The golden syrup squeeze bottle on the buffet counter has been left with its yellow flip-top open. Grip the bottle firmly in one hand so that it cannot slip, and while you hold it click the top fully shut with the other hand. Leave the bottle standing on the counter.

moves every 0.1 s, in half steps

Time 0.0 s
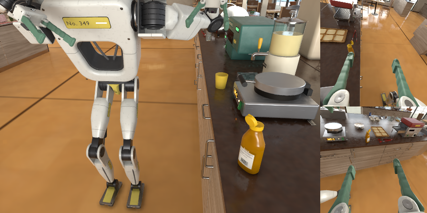C528 R413537442575552458468473409124e287464490 L540529458470554421406497534124e569537575

L500500500500500500474
L503506493
L508516479
L517530461500498500500
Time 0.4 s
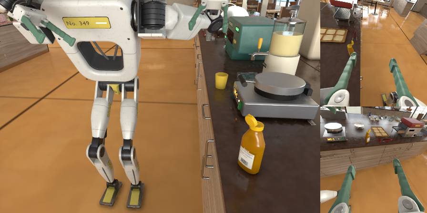C528 R412537442575552458468473409124e287464491 L541531455470554421406496534099e569537573

L526544443500496500500
L529556430
L533562423501496498500
L535564419501494498500e527506452
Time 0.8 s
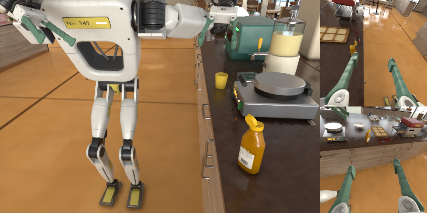C528 R413537442575552458468473409124e287464491 L547543440471555421405496532098e574538566

L535566419501492498500e523508451
L533572423501488498500e520504458
L533576429503482499500e517504461
L531582435503476497500
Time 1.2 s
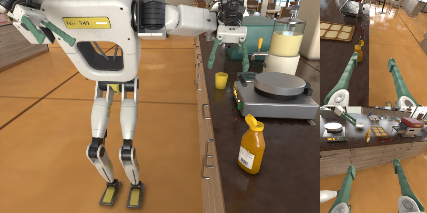C528 R413537442575552458468473409124e287464490 L554559423479556420403496523098e579539556

L531588441503472497500
L528590449503466497500e513502466
L525590456504462495500e516500459
L520582465506464496500e516496451
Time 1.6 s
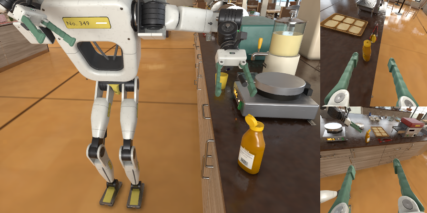C528 R413537442575552458468473409124e287464490 L560579412500559419400498499098e582539548

L516574474505466498500
L513556482503472497500
L508542490503480497500
L504522495501488498500
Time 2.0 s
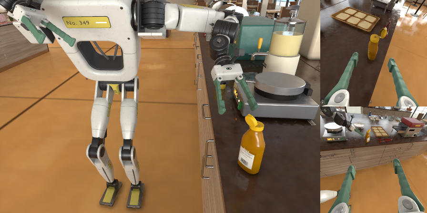C528 R413537442575552458468473409124e287464490 L563590409515561422402500481098e585537538

hold
L500500500500500500500
hold
hold
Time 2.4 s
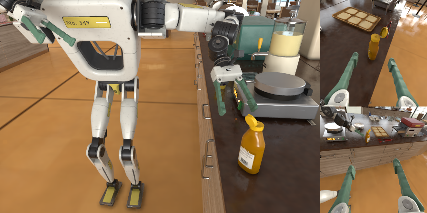C528 R413537442575552458468473409124e287464490 L563590409516561422402500480098e585536537

L501508492500496500500
L503518480500492500500
L509530460500484500500
L511542442500476500500
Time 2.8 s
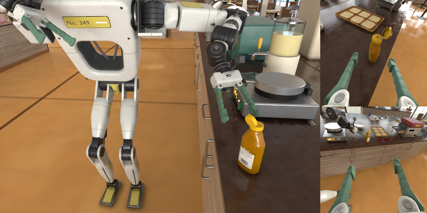C528 R413537442575552458468473409124e287464490 L564595403522561424404500472098e586534530

L511550431500474500500
L512554430500472500500
L513550437500474500500
L514542445500482500500
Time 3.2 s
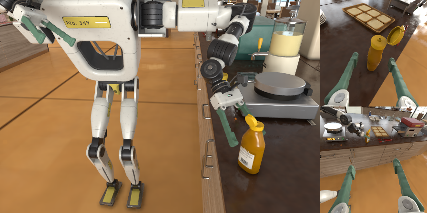C528 R413537442574552458468473409124e287464490 L567606388536561430411500454098e586528502

L516534459501490498500
L515526471
L508514484500498500500
L504506495
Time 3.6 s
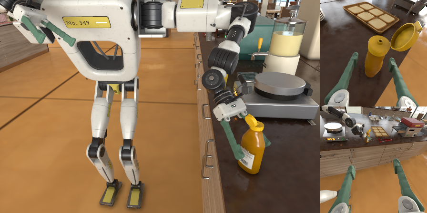C528 R413537442575552458468473409124e287464490 L569611383539561431413500451098e583527492

hold
hold
L498500499500500500460
L500500500500500500460
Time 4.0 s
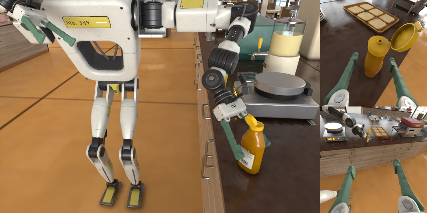C528 R413537442575552458468473409124e287464490 L569611383539561431413500451098e583527491

L500500500500500500460
L500500500500500500460
L500498500500502500460
L500500500500500500460
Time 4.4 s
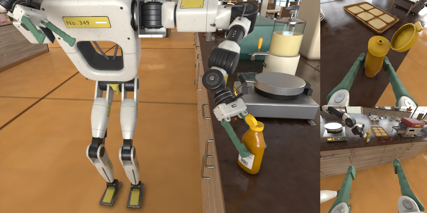C528 R413537442575552458468473409124e287464490 L569611383538561431413500452049e583527492

L500500500500500500460
L498500499500500500460
L500500500500500500490
L500500500500500500490
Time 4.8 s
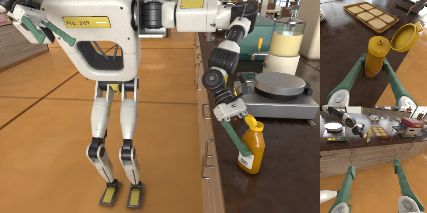C528 R413537442575552458468473409124e287464490 L569611383538561431413500451044e583527492

L500500500500500500490
hold
hold
hold
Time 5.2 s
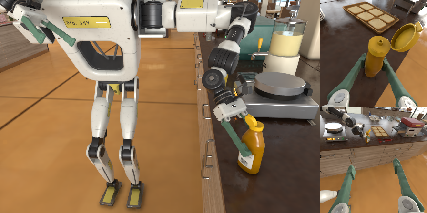C528 R413537442575552458468473409124e287464490 L569611383538561431413500451044e583527492

hold
R500500500500500500460 L500484500
R500500500500500500460 L498462499
R500500500500500500460 L491436501500502500500
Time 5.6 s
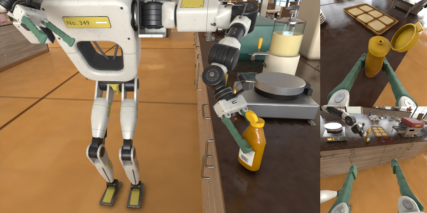C528 R413537441575552458468473409106e287464490 L569606382538561431412500452044e584526493

R499500502500500500460 L476422506500506500500
R497500501500500500460 L446432512500514500500
R500500500500500500460 L418452514500522500500
R507504494502502501460 L399476518498528499500
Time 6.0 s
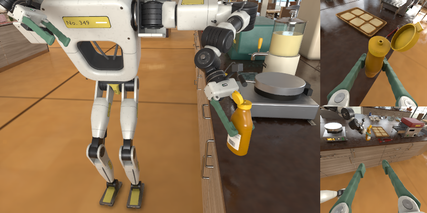C528 R413537442575552458468473409056e287464490 L558594385531562427408500461044e584525496

R517506489504502500460e515506478 L390492518500532500500
R529510481507502498460e521516461 L390500520500532500500
R538516472509504499472e532520444 L388498520500532500500
R548520465511506500500e543528431 L387498522499532502500
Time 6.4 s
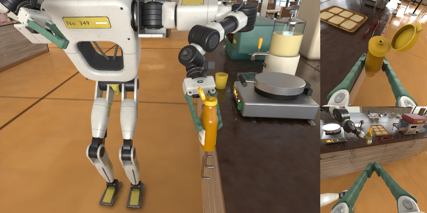C528 R418539438574554459466477409000e292467482 L535593389514561422401501483044e584526495

R556522459511508498500e549540422 L387498522499534502500
R560524459514508497500e550546423 L387498522500534500500
R563524458514508497500e558538432 L387498522500532500500
R561524457513508499500 L387500522501532503500
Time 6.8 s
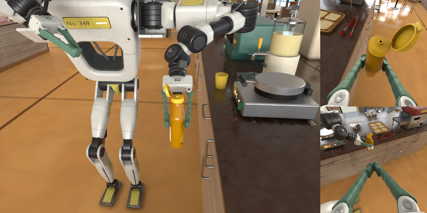C528 R431544428572557461461488409000e303475466 L511593394495561421400501507044e582525488

R561524457513508499500 L389498522501532503500e484490458
R560528461511506498500 L390496525500532500500e479486449
R559534462510506497500 L391496523500532500500e478490445
R555538463510506497500 L398500521500530500500e475496448
